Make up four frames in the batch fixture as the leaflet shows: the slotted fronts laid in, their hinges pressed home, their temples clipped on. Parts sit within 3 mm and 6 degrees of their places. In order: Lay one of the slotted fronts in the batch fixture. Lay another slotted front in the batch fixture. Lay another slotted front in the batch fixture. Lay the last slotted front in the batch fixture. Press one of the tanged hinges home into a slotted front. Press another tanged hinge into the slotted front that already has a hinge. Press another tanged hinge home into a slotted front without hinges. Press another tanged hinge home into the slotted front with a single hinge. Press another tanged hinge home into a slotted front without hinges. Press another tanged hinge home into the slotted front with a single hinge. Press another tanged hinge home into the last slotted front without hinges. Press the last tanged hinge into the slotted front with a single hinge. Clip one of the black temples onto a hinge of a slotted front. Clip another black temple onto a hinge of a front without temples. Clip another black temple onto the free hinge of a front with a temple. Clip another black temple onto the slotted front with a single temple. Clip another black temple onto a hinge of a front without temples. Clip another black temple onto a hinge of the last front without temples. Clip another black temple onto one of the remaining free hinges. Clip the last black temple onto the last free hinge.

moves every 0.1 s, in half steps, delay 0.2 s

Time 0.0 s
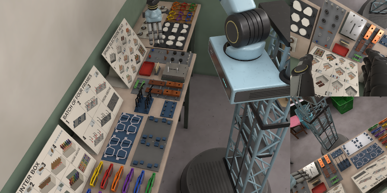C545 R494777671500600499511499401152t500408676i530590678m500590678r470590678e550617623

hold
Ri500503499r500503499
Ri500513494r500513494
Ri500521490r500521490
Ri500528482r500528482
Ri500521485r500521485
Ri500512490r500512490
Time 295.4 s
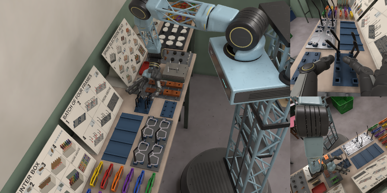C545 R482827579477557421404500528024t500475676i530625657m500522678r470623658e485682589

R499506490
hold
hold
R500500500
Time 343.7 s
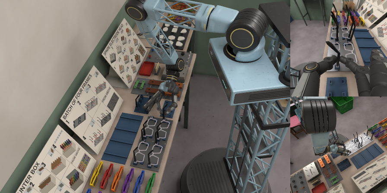C545 R504824546472556422406499534003t500485675i530605672m500511678r470595676e481679583

R500500500
hold
hold
hold
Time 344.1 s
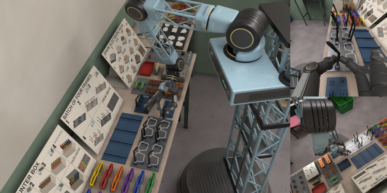C545 R504824546472556422406499534003t500485675i530605672m500511678r470595676e481679583

hold
hold
Rt500509497m500483492
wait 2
Rt500507497m500487494
Rt500502499i500501500m500496498
Rt500499500m500501500
hold
Rt500499500m500501500
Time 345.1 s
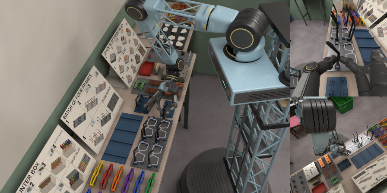C545 R504824546472556422406499534004t500484675i530605672m500511678r470595676e481679583

Rt500499500
Rt500497500i500501500m500503500r500502499
Rt500492500i500507496m500509500r500511494
Rt500490500i500513491m500510500r500520489
Rt500493500i500514490m500507500r500520488
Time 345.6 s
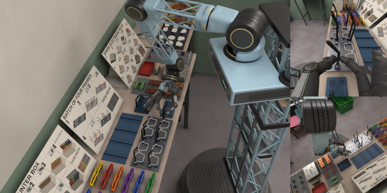C545 R504824546472556422406499534008t500482676i530606672m500513678r470595676e481679583

Rt500498500r500515490
Ri500508493r500512491
Ri500506495r500509493
hold
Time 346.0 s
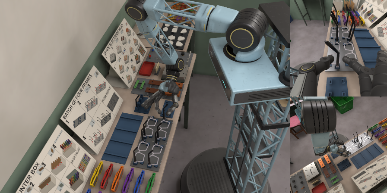C545 R504824546472556422406499534025t500474676i530618662m500522678r470615664e481679583

Ri500502498
hold
Rr500501499
Ri500503497
